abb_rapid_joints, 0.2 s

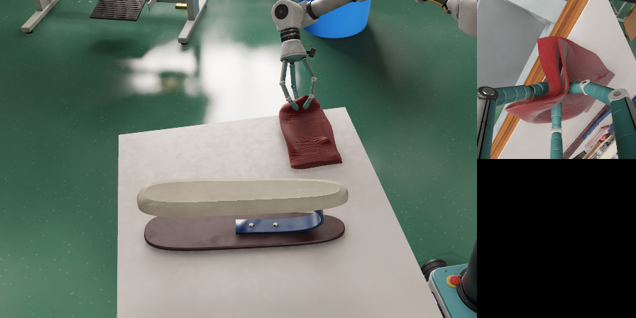R joints 87 78 -117 58 -31 83 52, 471 -490 28, 0 71 -71, 0 71 71, 18, tips 0 -17 200, 12 7 200, -13 8 200. Torso joints 279. Base. Camera 824 988 1142, -8 -75 -66, -99 14 -5
MoveAbsJ [87.3,77.6,-117.4,58.3,-30.9,83.2,52.0], vmax, fine, tool0;
g_MoveTo 18.1;
Set_thumb [0.0,-16.9,199.5];
Set_index [12.2,6.9,199.8];
Set_middle [-13.2,7.8,199.8];
Set_torso [279.1];
Set_base [0.0,0.0,0.0];

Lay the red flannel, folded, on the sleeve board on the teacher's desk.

MoveAbsJ [87.1,77.5,-117.5,57.8,-30.7,83.4,51.7], vmax, fine, tool0;
g_MoveTo 0.0;
Set_thumb [0.0,-11.9,199.5];
Set_index [7.2,3.9,199.8];
Set_middle [-8.2,4.8,199.8];
